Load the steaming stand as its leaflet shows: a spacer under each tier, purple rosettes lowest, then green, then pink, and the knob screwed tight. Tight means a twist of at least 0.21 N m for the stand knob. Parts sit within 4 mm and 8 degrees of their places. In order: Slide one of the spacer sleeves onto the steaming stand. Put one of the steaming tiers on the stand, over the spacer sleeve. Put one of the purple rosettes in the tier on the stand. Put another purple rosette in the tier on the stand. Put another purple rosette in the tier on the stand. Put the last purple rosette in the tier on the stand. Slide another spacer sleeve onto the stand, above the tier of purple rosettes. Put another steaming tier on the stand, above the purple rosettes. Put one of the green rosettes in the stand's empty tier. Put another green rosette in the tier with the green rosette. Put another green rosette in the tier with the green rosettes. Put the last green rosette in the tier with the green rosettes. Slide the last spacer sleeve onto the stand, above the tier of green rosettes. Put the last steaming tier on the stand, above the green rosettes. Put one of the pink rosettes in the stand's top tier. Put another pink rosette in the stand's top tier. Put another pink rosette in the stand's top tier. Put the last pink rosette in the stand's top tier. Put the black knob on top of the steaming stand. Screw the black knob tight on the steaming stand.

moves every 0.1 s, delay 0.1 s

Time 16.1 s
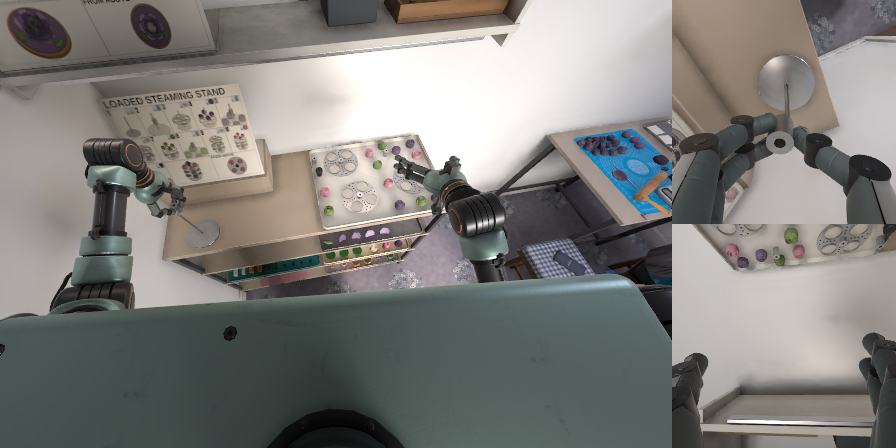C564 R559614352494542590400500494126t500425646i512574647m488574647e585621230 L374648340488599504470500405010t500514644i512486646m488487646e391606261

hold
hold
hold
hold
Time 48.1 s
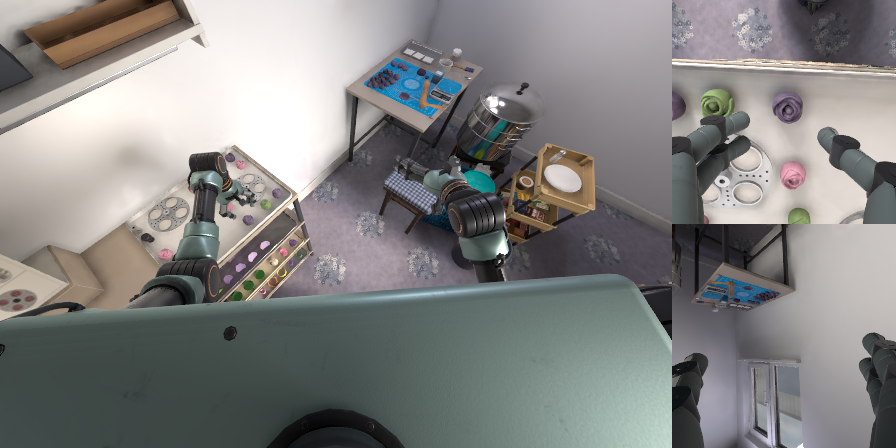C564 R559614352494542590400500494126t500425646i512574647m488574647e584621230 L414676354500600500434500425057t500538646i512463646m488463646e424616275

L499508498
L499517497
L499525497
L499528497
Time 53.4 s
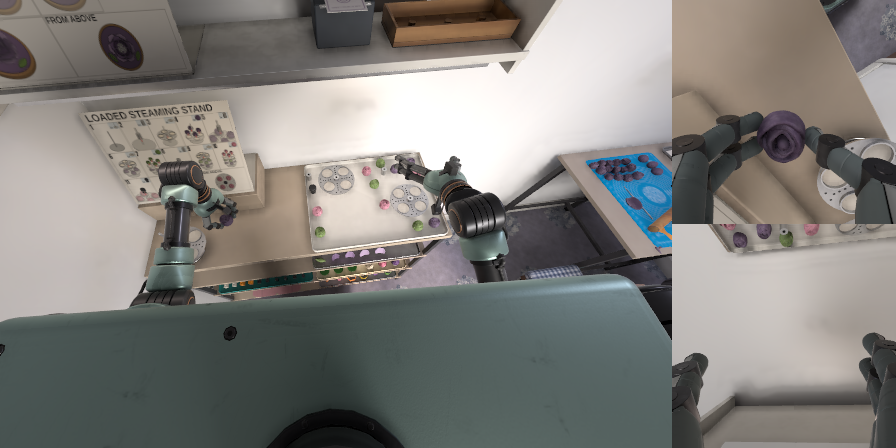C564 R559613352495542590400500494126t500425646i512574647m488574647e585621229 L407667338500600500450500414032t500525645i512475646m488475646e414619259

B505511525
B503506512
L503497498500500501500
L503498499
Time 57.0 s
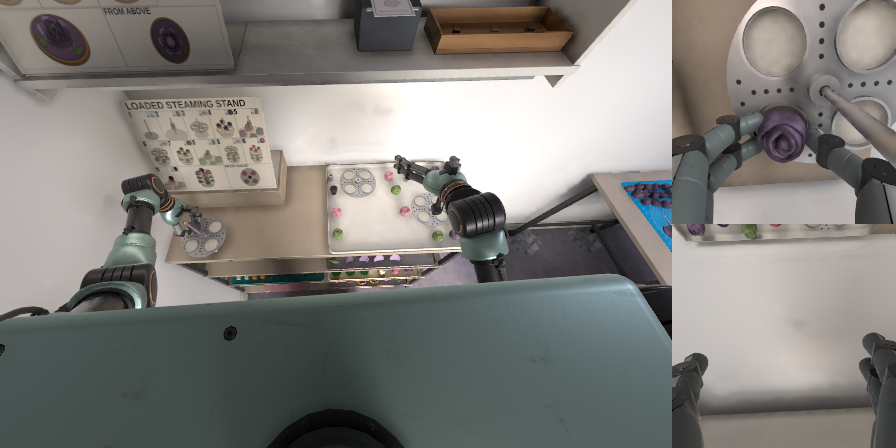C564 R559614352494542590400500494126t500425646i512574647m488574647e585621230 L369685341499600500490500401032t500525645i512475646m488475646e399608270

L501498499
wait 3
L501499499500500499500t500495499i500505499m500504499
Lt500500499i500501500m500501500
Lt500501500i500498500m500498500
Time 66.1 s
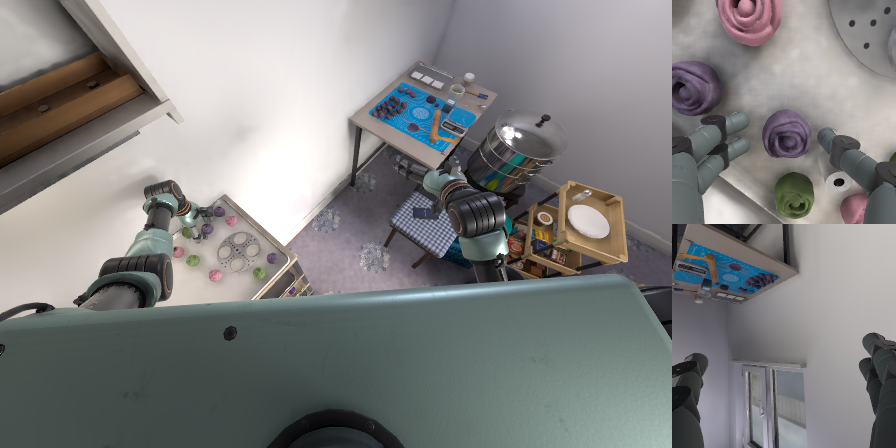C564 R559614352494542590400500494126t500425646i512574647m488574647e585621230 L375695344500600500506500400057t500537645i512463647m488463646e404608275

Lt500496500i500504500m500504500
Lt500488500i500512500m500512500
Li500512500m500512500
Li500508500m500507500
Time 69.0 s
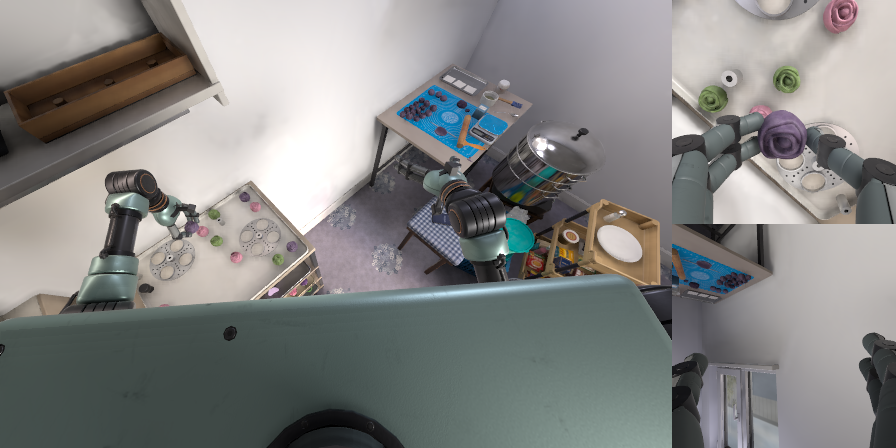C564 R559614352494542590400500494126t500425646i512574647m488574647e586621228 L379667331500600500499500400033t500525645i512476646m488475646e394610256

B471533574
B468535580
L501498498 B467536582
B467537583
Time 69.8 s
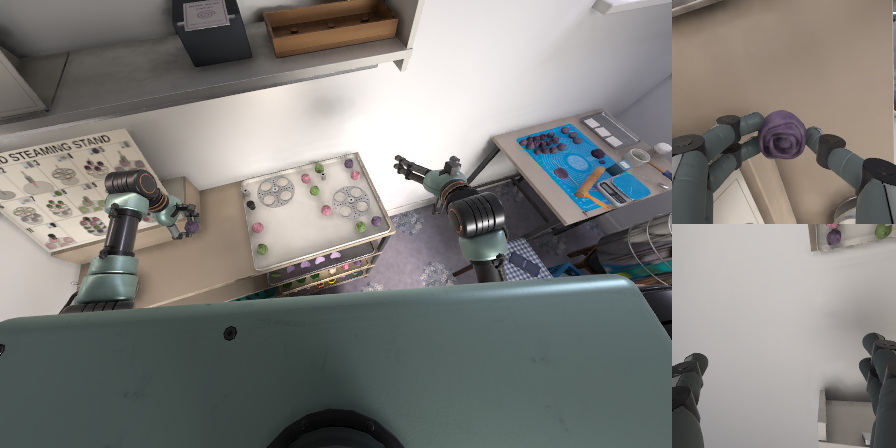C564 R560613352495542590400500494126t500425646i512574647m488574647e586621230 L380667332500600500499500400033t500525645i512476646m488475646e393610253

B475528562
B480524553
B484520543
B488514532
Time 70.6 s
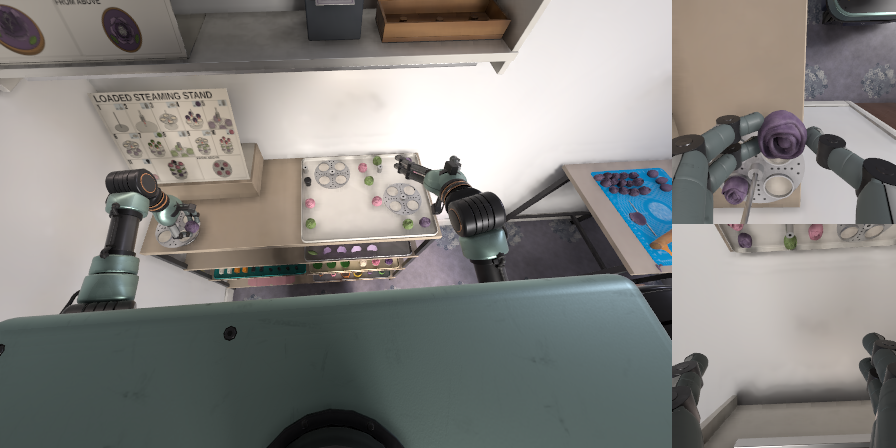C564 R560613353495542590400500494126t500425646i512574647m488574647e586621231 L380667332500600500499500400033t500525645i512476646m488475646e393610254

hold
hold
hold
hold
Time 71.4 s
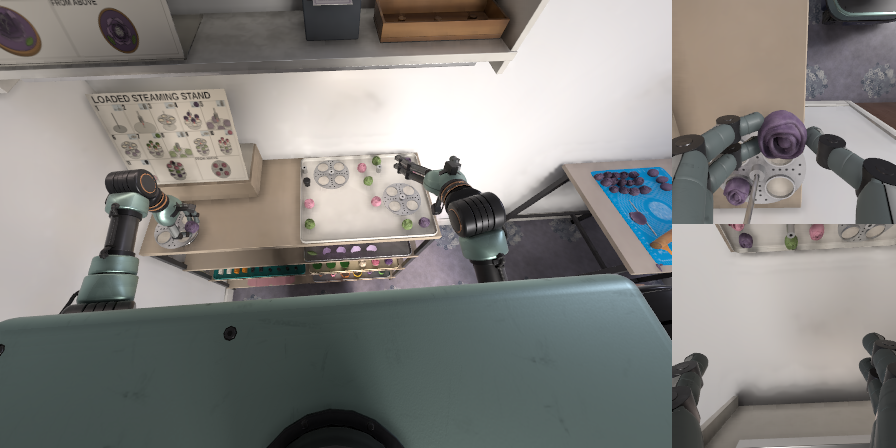C564 R559614352494542590400500494126t500425646i512574647m488574647e585621230 L379667332500600500499500400033t500525645i512476646m488475646e392610253

L490501499500503500500
L479503500500506500500
L466505501500510500500
L460506501500512500500
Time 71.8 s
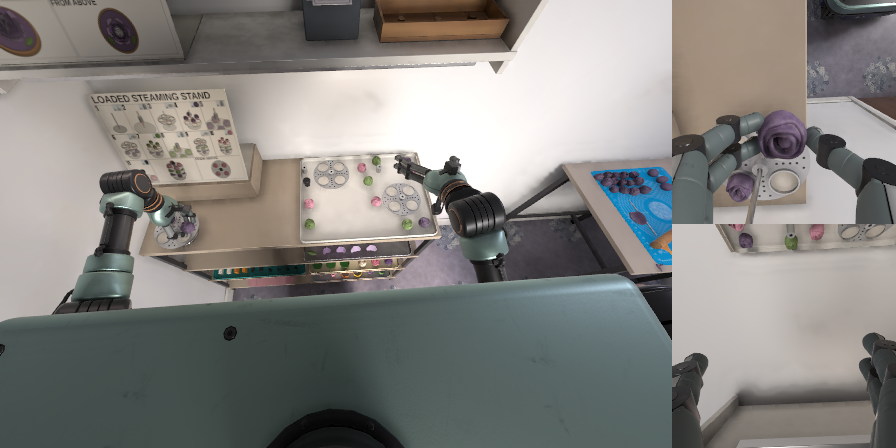C564 R559614352494542590400500494126t500425646i512574647m488574647e585621230 L371669332500600500491500400033t500525645i512476646m488475646e390608255

L465505500500510500500
L475503500501508500500
L487501499
L496499499
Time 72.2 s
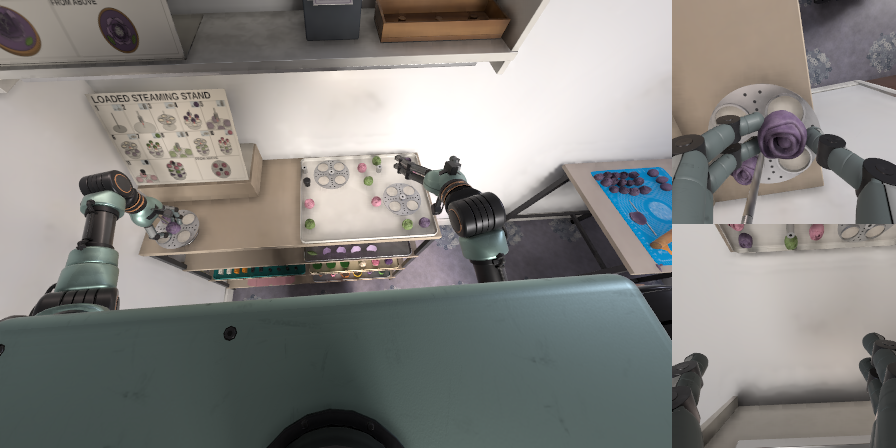C564 R559614352494542590400500494126t500425646i512574647m488574647e585621230 L360671333501600500479500402033t500525645i512476646m488475646e388604258

L501498499500500501500
hold
hold
L500511499
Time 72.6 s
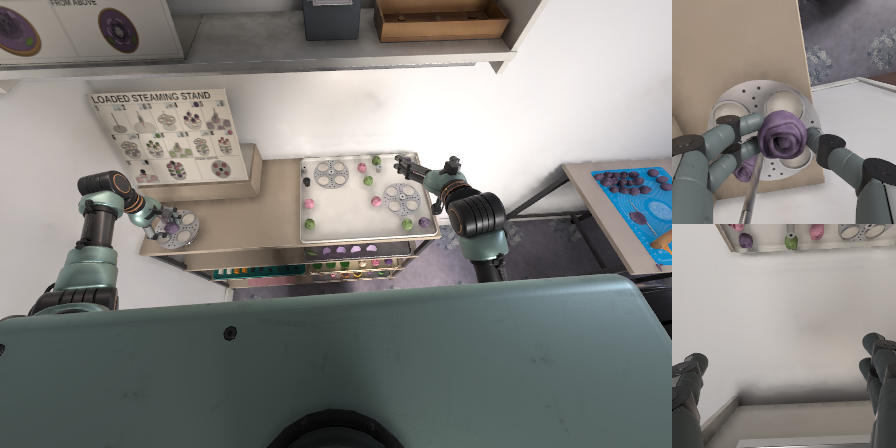C564 R559614352494542590400500494126t500425646i512574647m488574647e585621230 L360671333500600500479500402033t500525645i512476646m488475646e387604258

L500522498
L501528498
L501526499
L501521499
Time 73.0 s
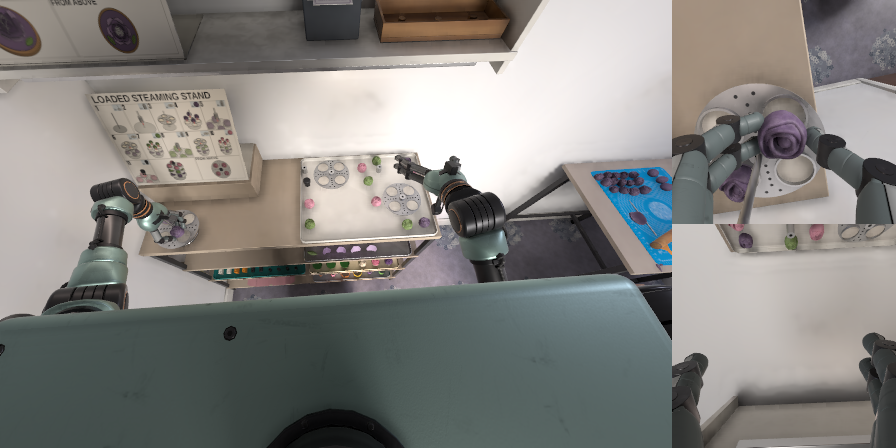C564 R559614352494542590400500494126t500425646i512574647m488574647e585621230 L360681333500600500479500402033t500525645i512476646m488475646e391606261

L501514499
L500506498
hold
hold
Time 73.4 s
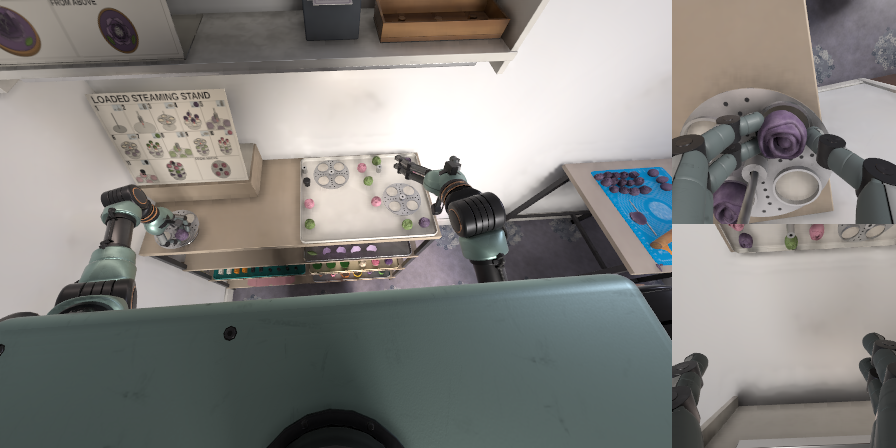C564 R559614352494542590400500494126t500425646i512574647m488574647e585621230 L360685333500600500479500402033t500525645i512476646m488475646e392607262

Lt500490497i500507499m500508498
Lt500492498i500505499m500506498
Lt500497500i500502500m500502500
Lt500501500i500499500m500499500
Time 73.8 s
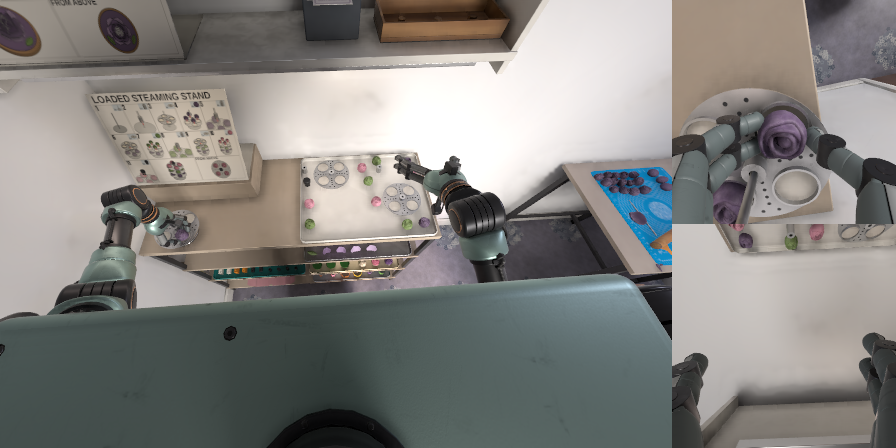C564 R559614352494542590400500494126t500425646i512574647m488574647e585621230 L360685333500600500479500402033t500525645i512475646m488475646e392607262

Lt500502500i500498500m500498500
Lt500503500i500496500m500496500
Lt500504500i500496500m500496500
Li500496500
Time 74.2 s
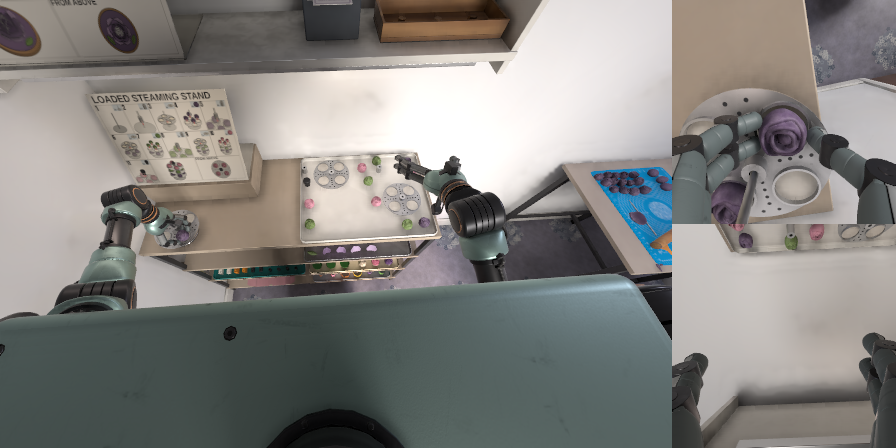C564 R559614352494542590400500494126t500425646i512574647m488574647e585621230 L360685332500600500479500402040t500529645i512472646m488471646e392607262

hold
L501497499t500502500m500499500
L502487500i500499500m500499500
L503477500500499500500
L513472504500495500500
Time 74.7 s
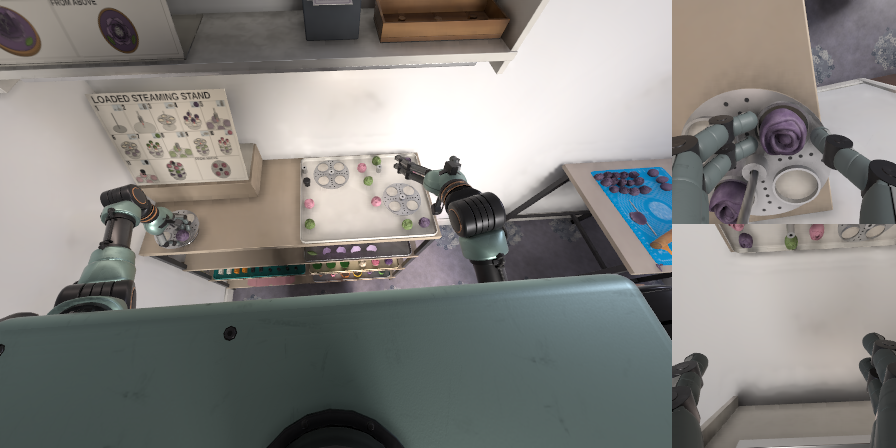C564 R559614352494542590400500494126t500425646i512574647m488574647e585621230 L360682333500600500479500402045t500532645i512470646m488470646e391606261

L525475507500490500500
L538485512500486500500
L545495515500483500500
L548500517500482500500
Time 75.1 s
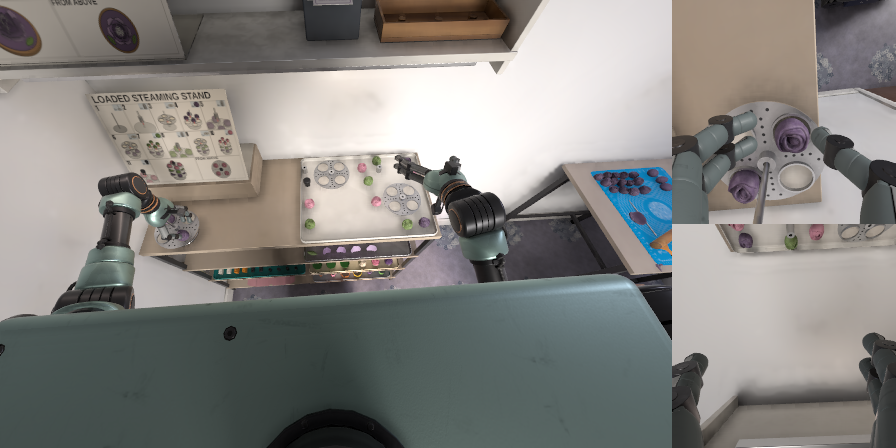C564 R559613352494542590400500494126t500425646i512574647m488574647e585621230 L371675336500600500494500400045t500532645i512469646m488469646e396610261

L548501516500482500500
L548501515500482500500
L548501515500482500500
L548501516500482500500
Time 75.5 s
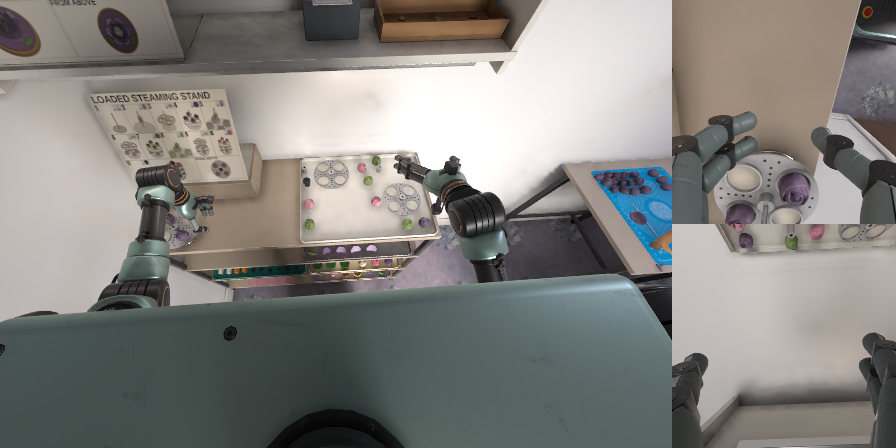C564 R559614352494542590400500494126t500425646i512574647m488574647e585621230 L391675343499600500520500402045t500532645i512469646m488469646e408615265

L548501516500481499500
L546502515500482500500
L545501515500483500500
L536501511500487500500
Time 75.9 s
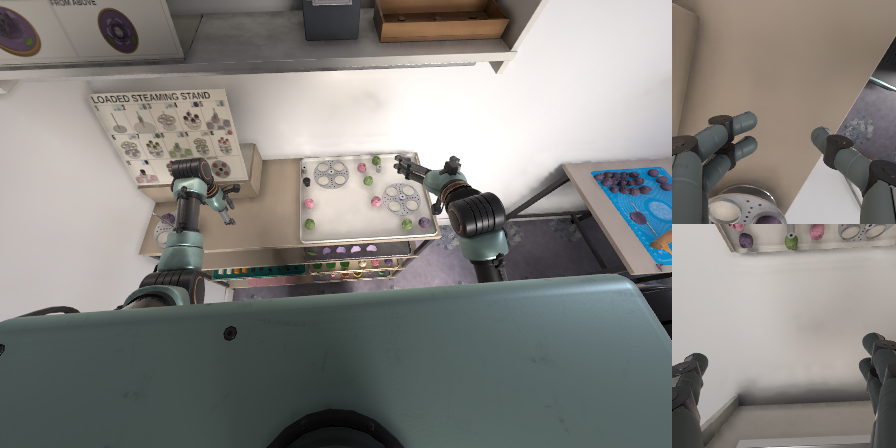C564 R559614352494542590400500494126t500425646i512574647m488574647e585621230 L410676350500600500545500411045t500532645i512469646m488469646e423617272

L525500508501490500500
L514500504
hold
L500499499500500500500
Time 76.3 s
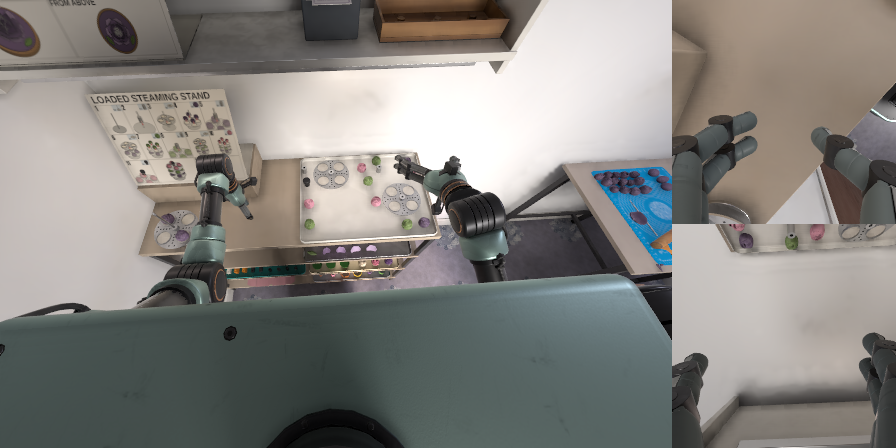C564 R559614352494542590400500494126t500425646i512574647m488574647e584621230 L419676353500600500555500417045t500532645i512469646m488469646e428617273

hold
hold
B500497494
B499492484
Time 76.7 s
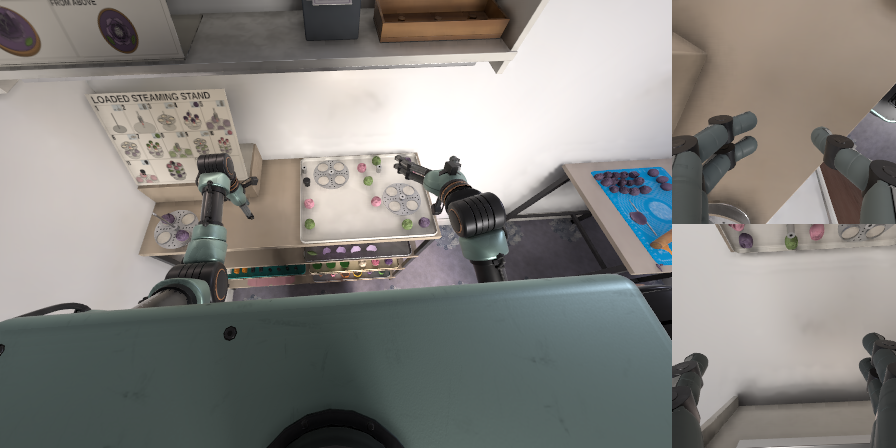C564 R559614352494542590400500494126t500425646i512574647m488574647e585621229 L419677353500600500555500417045t500532645i512469646m488469646e428617274

B498485471
B498480460
B497474449
B496470440
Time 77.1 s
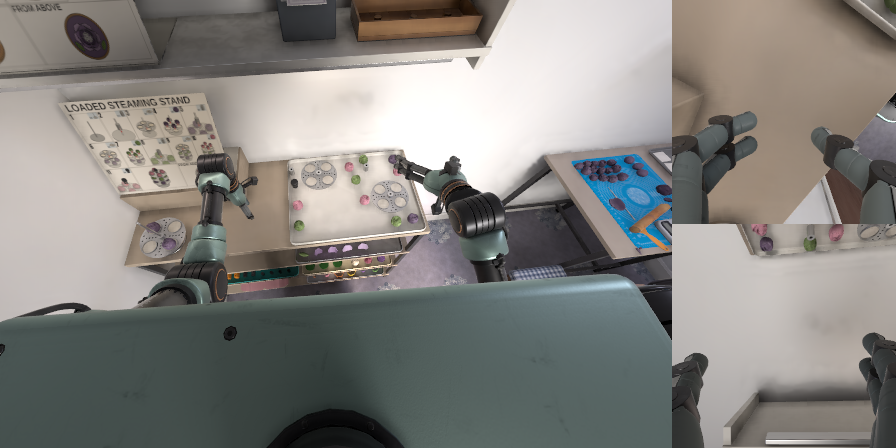C564 R560613352495542590400500494126t500425646i512574647m488574647e588621228 L420677353500600500555500417045t500532645i512469646m488469646e432617275

B495466432
B494462424
B494461421
B494460419
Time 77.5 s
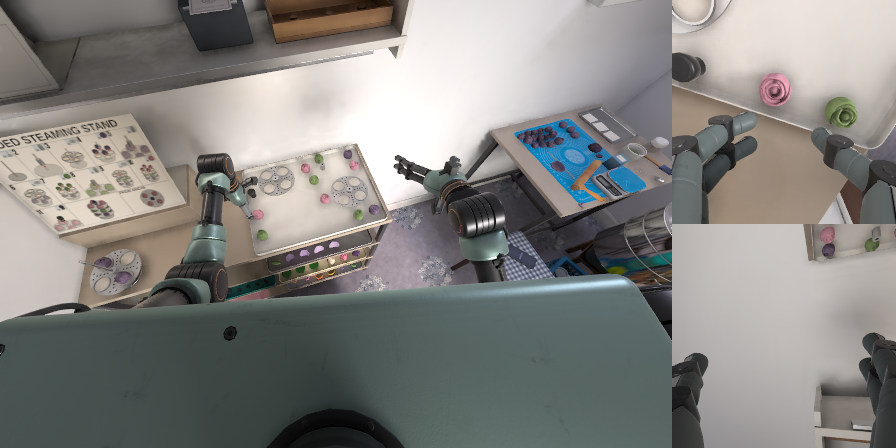C564 R559614352494542590400500494126t500425646i512574647m488574647e588621227 L420677352500600500555500417045t500532645i512469646m488469646e432617275

B494459417
L499499498 B493459417
B494461421
B495464428
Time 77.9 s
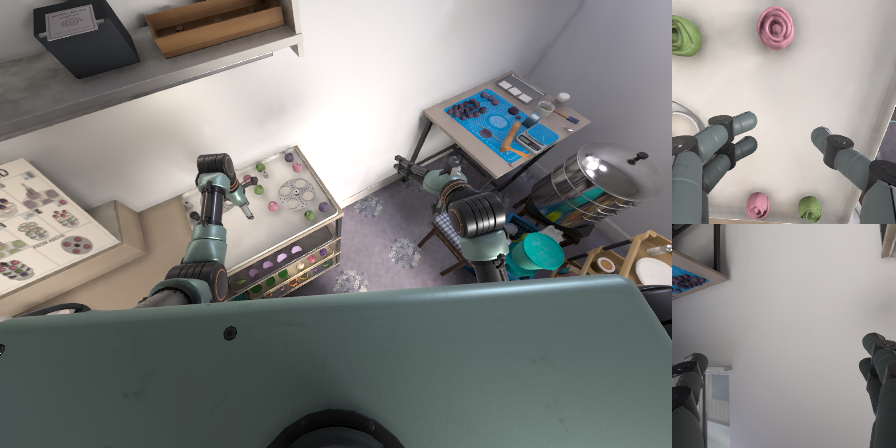C564 R559614352494542590400500494126t500425646i512574647m488574647e585621229 L420677352500600500555500417045t500532645i512469646m488469646e428617273

B495467433
B495470440
B496475449
B498481461
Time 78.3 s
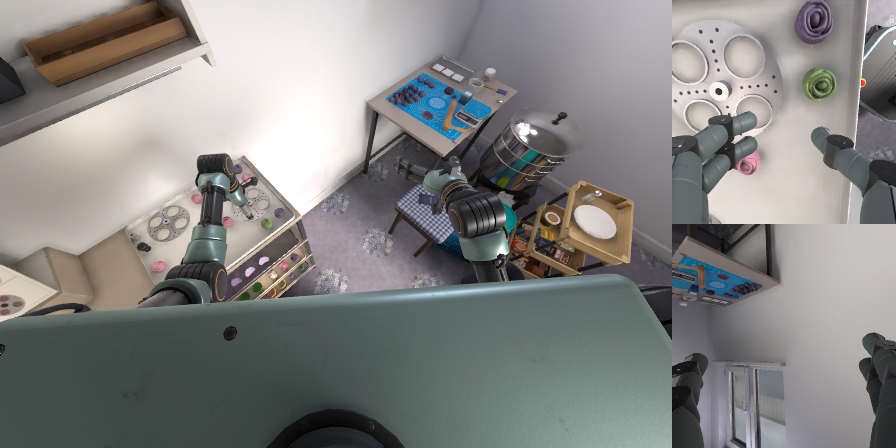C564 R559614352494542590400500494126t500425646i512574647m488574647e586621228 L419676352499600500555500417045t500532645i512469646m488469646e429617274

B499487473
B500493485
hold
hold
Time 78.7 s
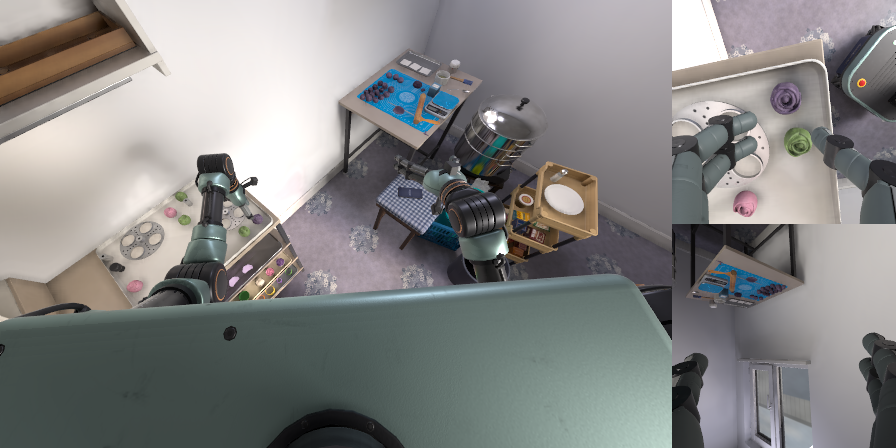C564 R559614352494542590400500494126t500425646i512574647m488574647e583621230 L419676353499600500555500417045t500532645i512469646m488469646e426617273

hold
hold
hold
hold
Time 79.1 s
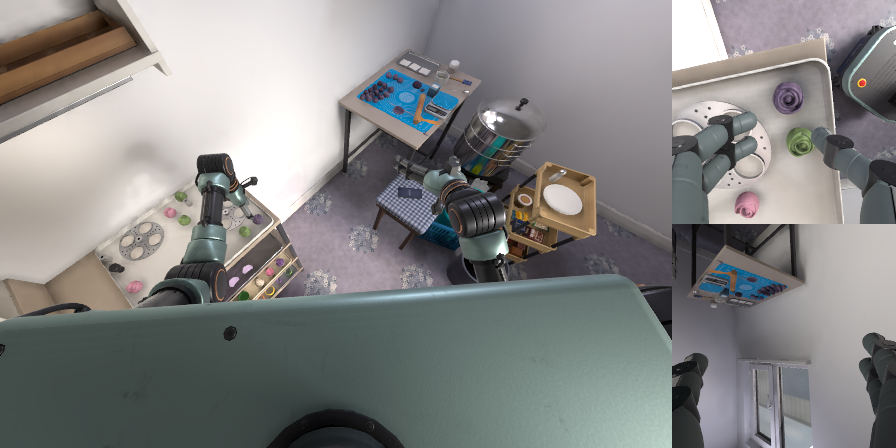C564 R559613352494542590400500494126t500425646i512574647m488574647e585621230 L419677353500600500555500417045t500532645i512469646m488469646e428617273

hold
hold
hold
L502507500t500506500i500494500m500494500
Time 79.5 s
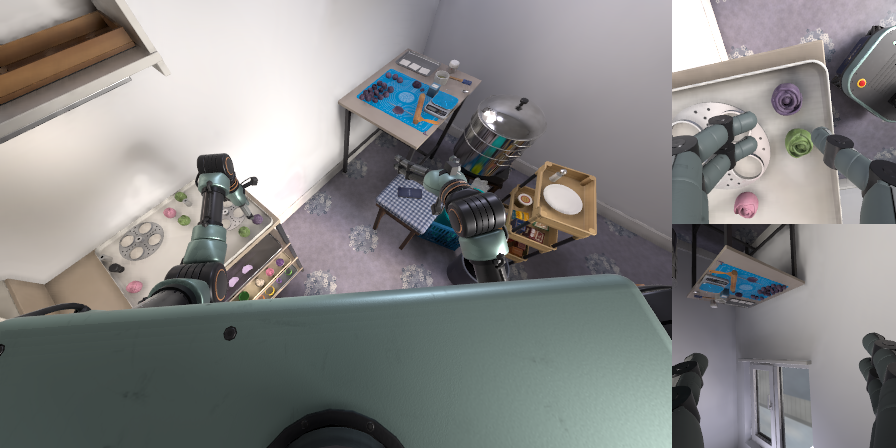C564 R559614352494542590400500494126t500425646i512574647m488574647e585621230 L419676353500600500555500417045t500532645i512469646m488469646e428617273

L505516501500501500500
L507525501
L507528502
L504528501
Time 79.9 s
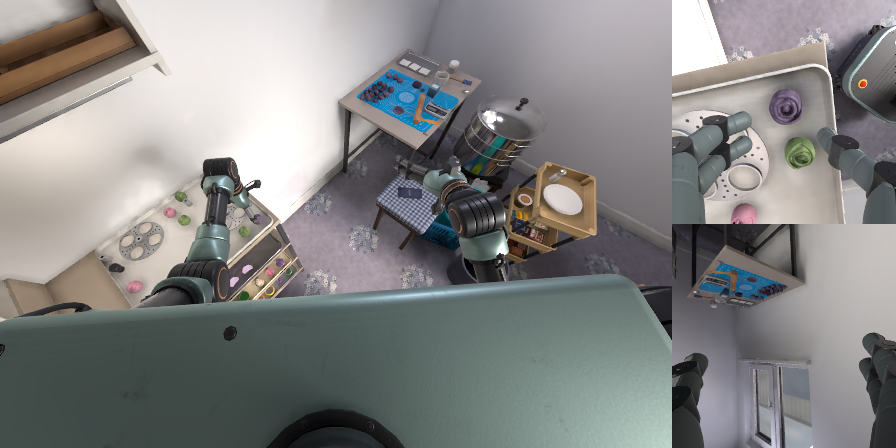C564 R559614352494542590400500494126t500425646i512574647m488574647e585621230 L421684353500600499554500416056t500537645i512464646m488464646e430617275

L501524500i500499500
L500519498
L500513499
L500507499
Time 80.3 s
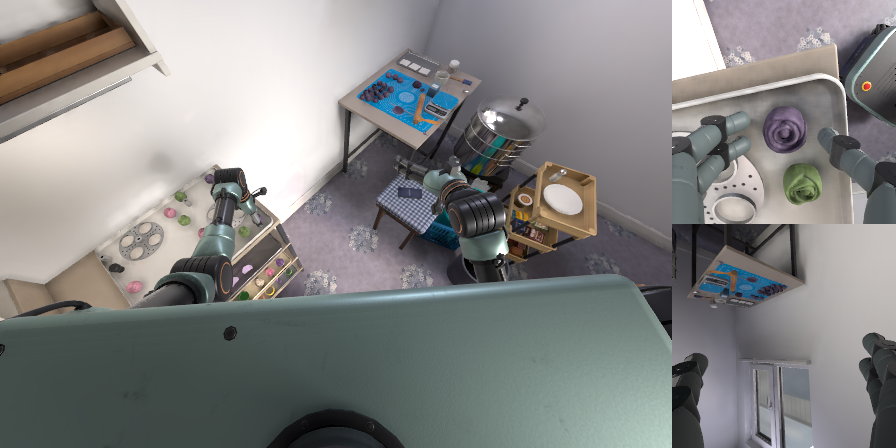C564 R559614352494542590400500494126t500425646i512574647m488574647e585621230 L422694354500600500554500416057t500538645i512463646m488464646e431616277

hold
hold
Lt500496500i500504500m500504500
Lt500488500i500512500m500512500
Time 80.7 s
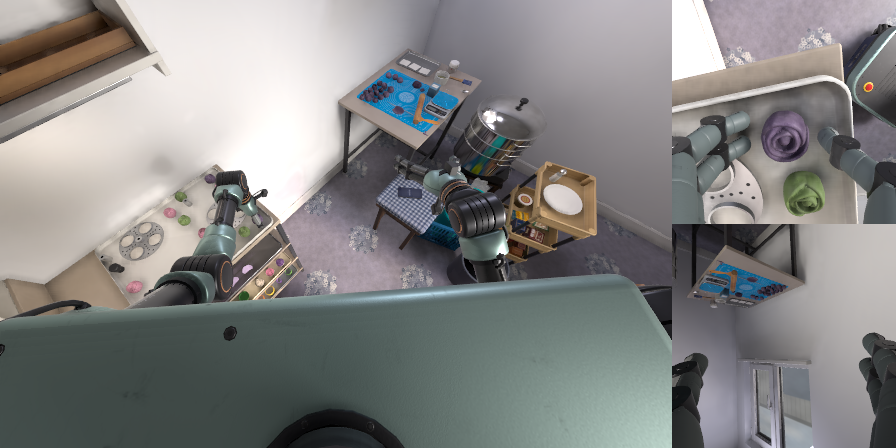C564 R559614352494542590400500494126t500425646i512574647m488574647e585621230 L422695354500600500554500416057t500538645i512463646m488464646e431616277

Lt500488500
Lt500492500i500507500m500507500
Lt500496499
Lt500493498i500505499m500506499
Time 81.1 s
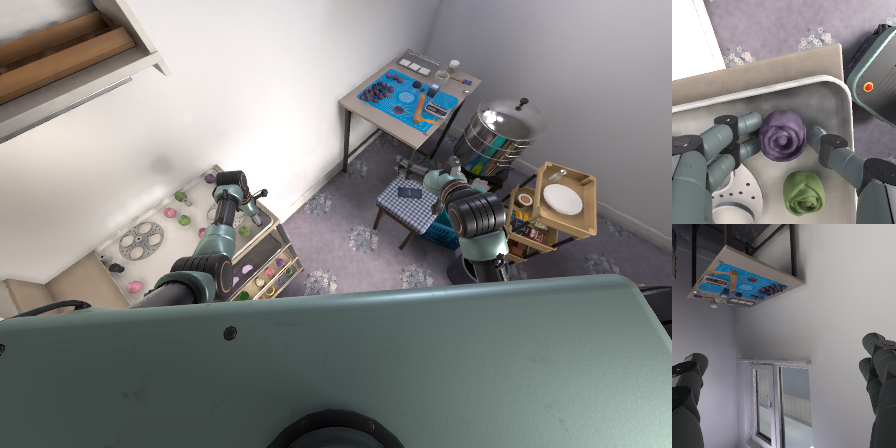C564 R559614352494542590400500494126t500425646i512574647m488574647e585621230 L422695354500600500554500416036t500527646i512473647m488474647e431616277

Lt500489497i500508498m500509498
Lt500490497
L500497499t500490497i500509498m500509498
L499488499t500490497
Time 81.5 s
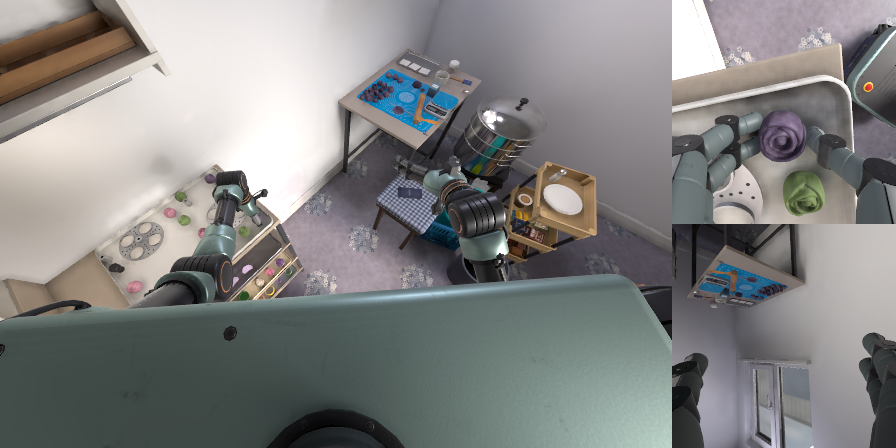C564 R559614352494542590400500494126t500425646i512574647m488574647e585621230 L422695354500600500554500416034t500525645i512474646m488474647e431616277

L498478498
L493469494
L487467488
L476469481
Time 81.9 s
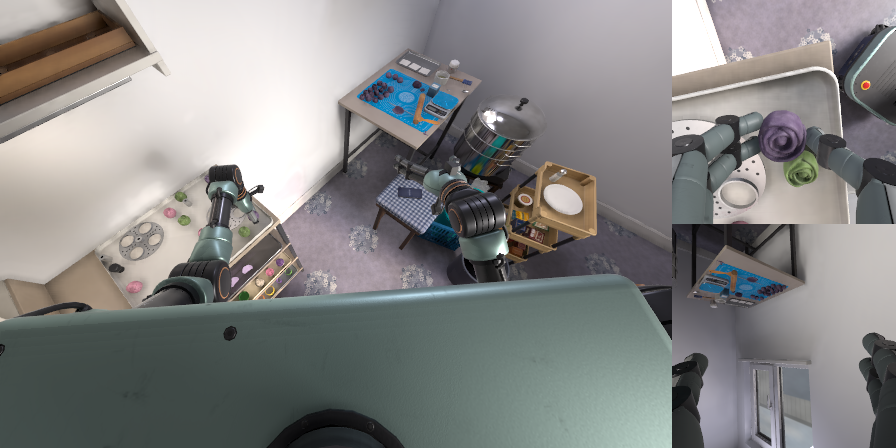C564 R559614352494542590400500494126t500425646i512574647m488574647e585621230 L419684352499600500554500416033t500525645i512475646m488475647e428618272

L468474474
L463478471
L461478470
L462478470
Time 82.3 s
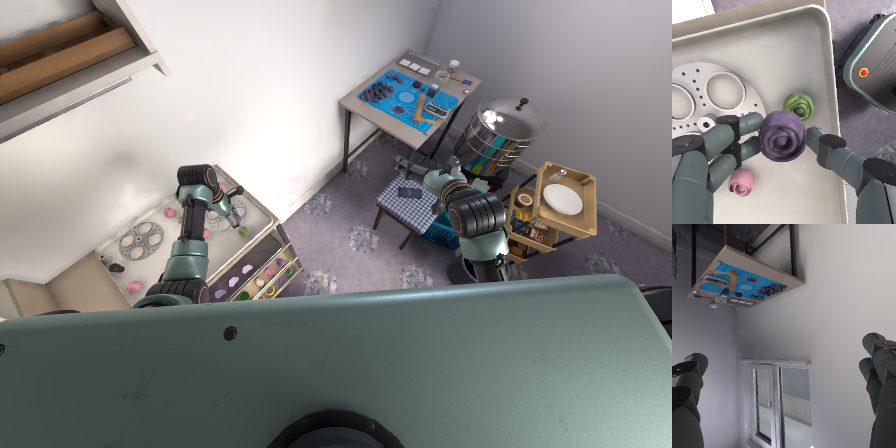C564 R559614352494542590400500494126t500425646i512574647m488574647e585621230 L405674341500600500554500416033t500525645i512475646m488475647e415619262

L465479472
L472483477
L481488484
L491493491
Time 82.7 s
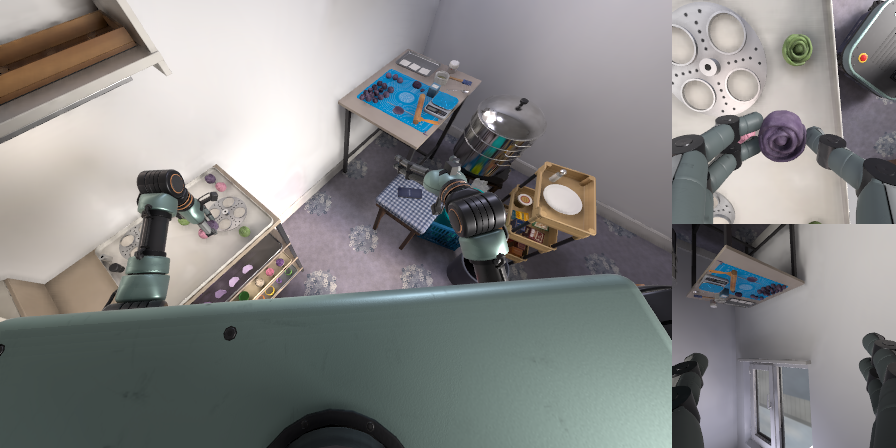C564 R559613352494542590400500494126t500425646i512574647m488574647e585621230 L393668332500600500554500416033t500525645i512475646m488475647e401616253

hold
hold
hold
hold
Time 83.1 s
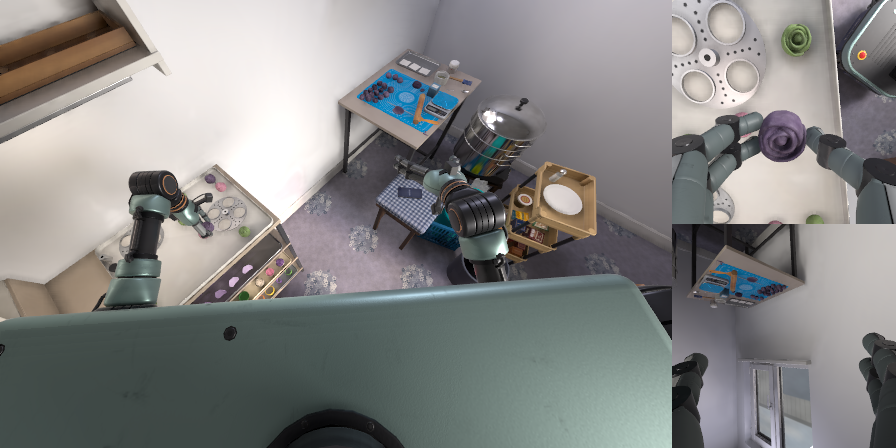C564 R559614352494542590400500494126t500425646i512574647m488574647e585621230 L392667331500600500554500416033t500525645i512475646m488475647e400615252

L500499499 B501503506
B503509516
B505517529
B507524540
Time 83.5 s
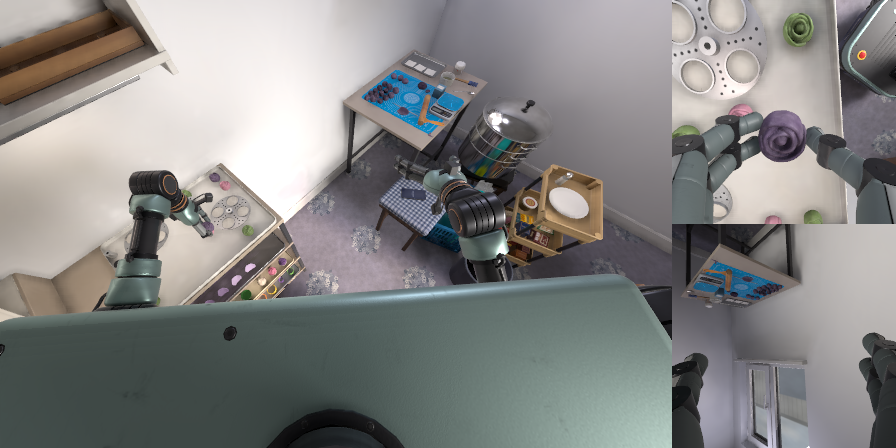C564 R559614352494542590400500494126t500425646i512574647m488574647e584621229 L392667332499600500554500416033t500525645i512475646m488475647e399615254

B509530551
B511535560
B512540568
B512544574
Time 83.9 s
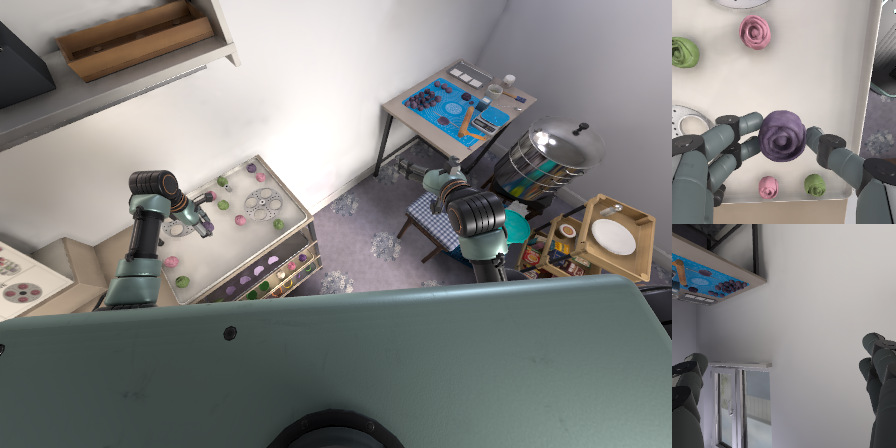C564 R559614352494542590400500494126t500425646i512574647m488574647e584621230 L392667331500600500554500416033t500525645i512475646m488475647e400615252

B512546578
B512548583
B513549585
B513547581
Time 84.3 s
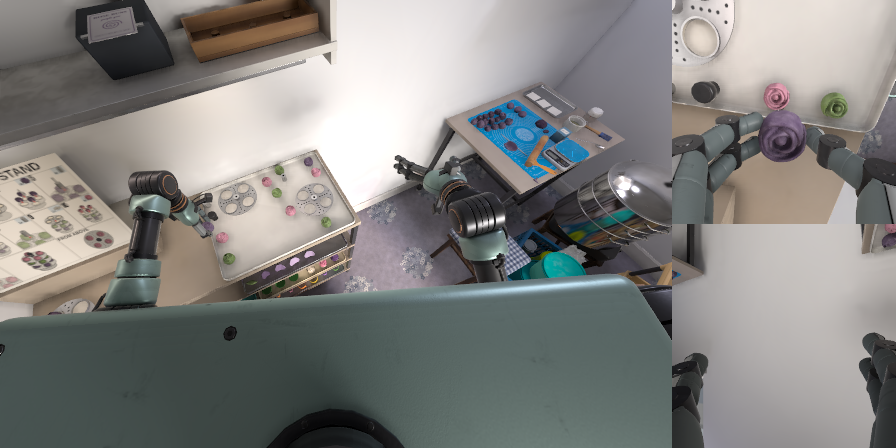C564 R559614352494542590400500494126t500425646i512574647m488574647e585621229 L392667331500600500554500416033t500525645i512475646m488475647e400615252

B513546579
B511542572
B511540568
B510535560
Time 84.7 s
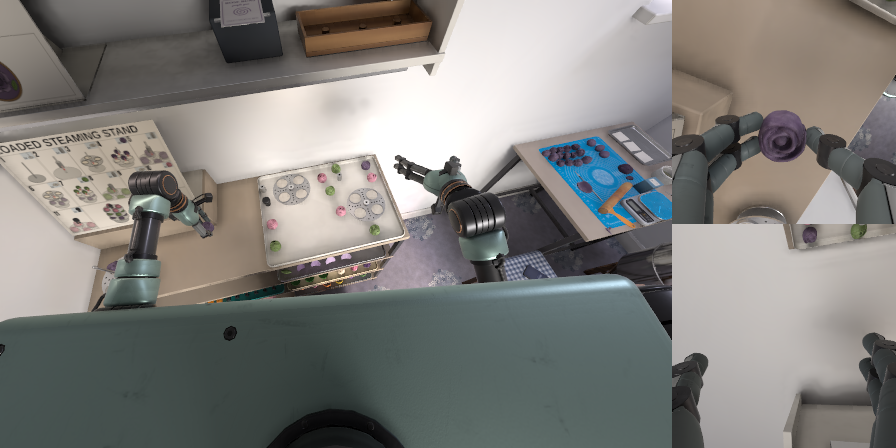C564 R559614352495542590400500494126t500425646i512574647m488574647e585621229 L393667331500600500554500416033t500525645i512475646m488475647e400615251

B508529551
B506523540
B505515527
B503508515
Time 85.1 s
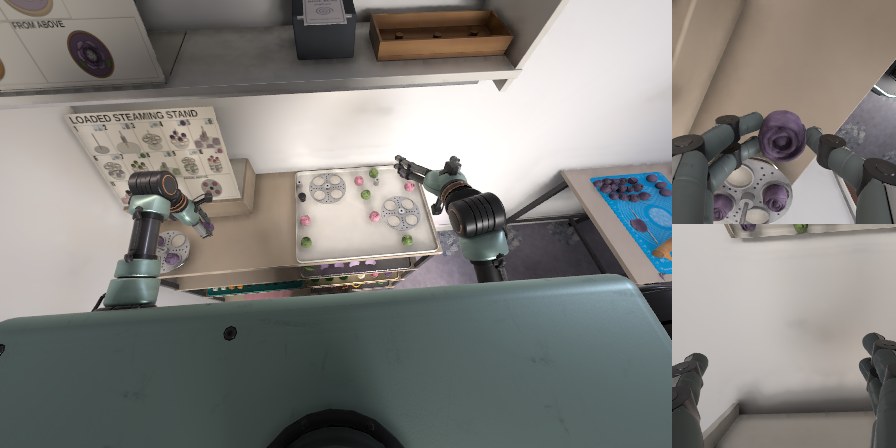C564 R560613352495542590400500494126t500425646i512574647m488574647e587621228 L393668331500600500554500416033t500525645i512475646m488475647e403615253

hold
hold
hold
hold
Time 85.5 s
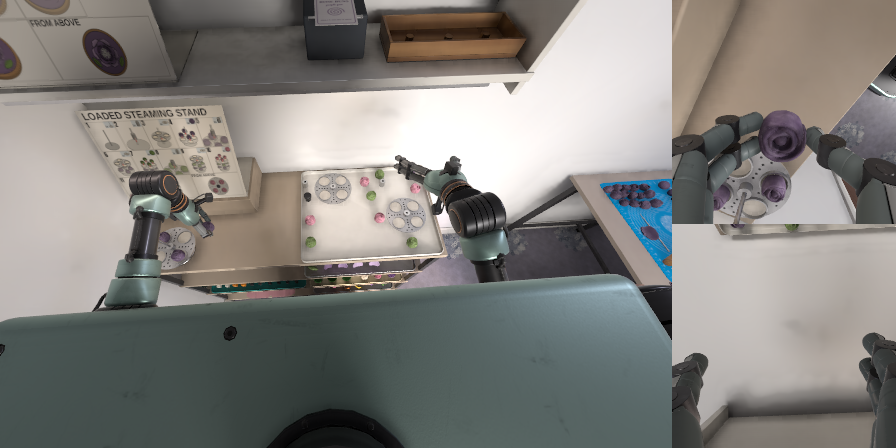C564 R559614352494542590400500494126t500425646i512574647m488574647e584621230 L392667331500600500554500416033t500525645i512475646m488475647e399615252

hold
hold
hold
hold
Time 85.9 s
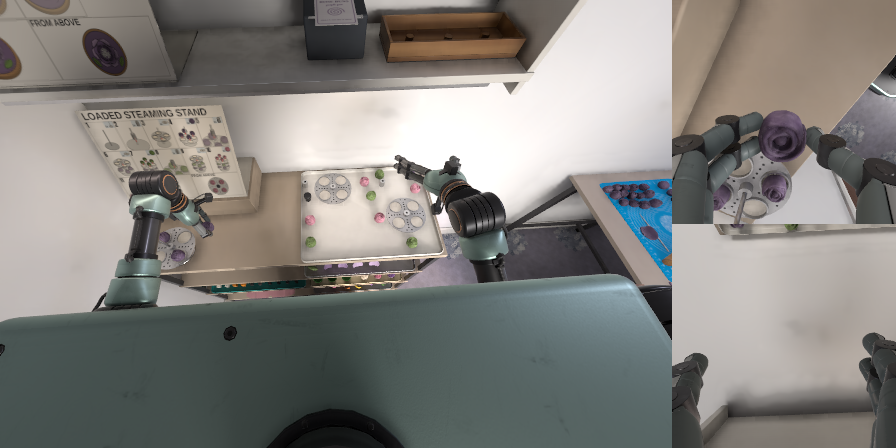C564 R559614352494542590400500494126t500425646i512574647m488574647e585621230 L393667331500600500554500416033t500525645i512475646m488475647e400615252

hold
L490500499
L476501499
L462503500
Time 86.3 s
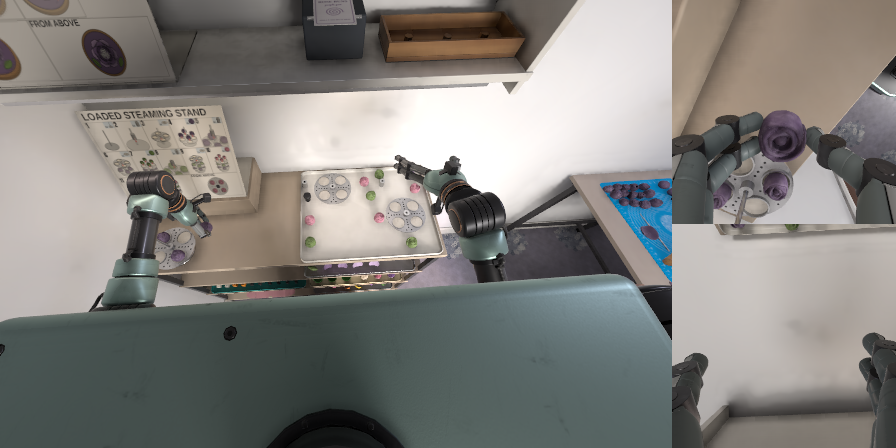C564 R559614352494542590400500494126t500425646i512574647m488574647e584621230 L388668331500600500554500416033t500525645i512475646m488475647e397613253

L453504500
L449504500
L451503500
L461502499t500490498m500510497
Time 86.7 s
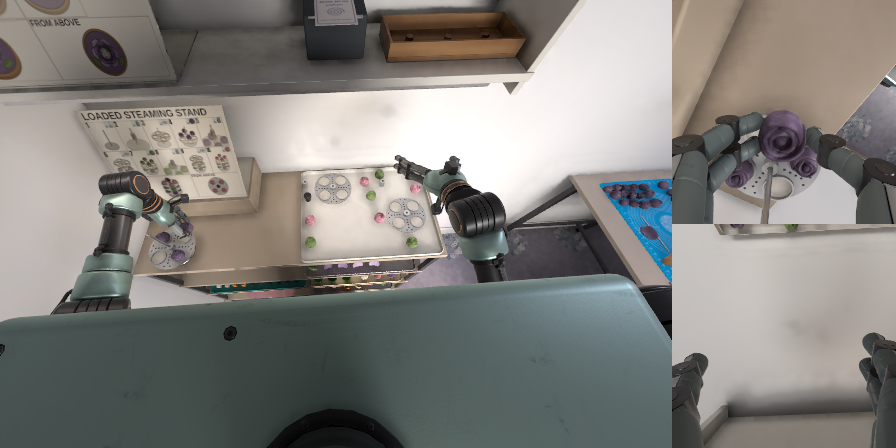C564 R559614352494542590400500494126t500425646i512574647m488574647e585621230 L368670332500600499554499416033t500525645i512475646m488475647e390607256

L474501499
L486500499
hold
hold
